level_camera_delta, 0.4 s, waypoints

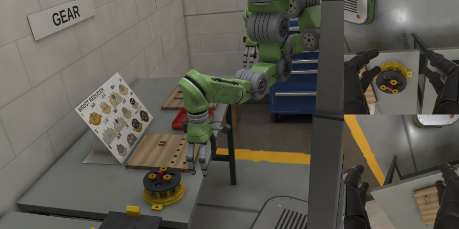R 372 616 1807, 0 100 0, -56 0 -83, 126, tips 18 -74 147, 18 74 147, -18 74 147, -18 -74 147. L 16 595 857, 0 100 0, -36 1 -93, 80, tips 18 48 146, 18 -48 147, -18 -48 146, -18 48 147. Base. Camera 761, -6 44 90, 99 14 0

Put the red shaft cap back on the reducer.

done
